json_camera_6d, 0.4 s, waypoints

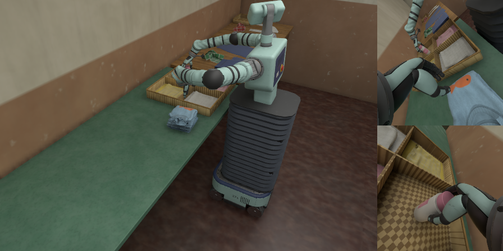R -11 -427 2115, -2 80 60, -85 30 -43, 46, tips 12 12 104, 17 71 105, 4 70 105. L -18 -184 1609, -2 80 60, -19 58 -79, 25, tips 13 -21 104, 17 -58 105, 4 -58 105. Base. Camera 1016, 2 -80 -60
{"right": {"position": [-0.011, -0.427, 2.115], "rotation": [0.528, 0.517, -0.674, -0.849, 0.304, -0.431], "gripper": 0.046, "thumb": [0.012, 0.012, 0.104], "index": [0.017, 0.071, 0.105], "middle": [0.004, 0.070, 0.105]}, "left": {"position": [-0.018, -0.184, 1.609], "rotation": [0.982, 0.126, -0.137, -0.185, 0.584, -0.791], "gripper": 0.025, "thumb": [0.013, -0.021, 0.104], "index": [0.017, -0.058, 0.105], "middle": [0.004, -0.058, 0.105]}, "base": [0.000, 0.000, 0.000]}

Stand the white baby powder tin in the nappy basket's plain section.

{"right": {"position": [-0.011, -0.422, 2.118], "rotation": [0.527, 0.518, -0.674, -0.850, 0.304, -0.431], "gripper": 0.031, "thumb": [0.013, 0.029, 0.101], "index": [0.017, 0.059, 0.104], "middle": [0.003, 0.064, 0.104]}, "left": {"position": [-0.018, -0.184, 1.609], "rotation": [0.982, 0.126, -0.137, -0.185, 0.584, -0.790], "gripper": 0.025, "thumb": [0.012, -0.020, 0.104], "index": [0.018, -0.059, 0.105], "middle": [0.004, -0.058, 0.105]}, "base": [0.000, 0.000, 0.000]}
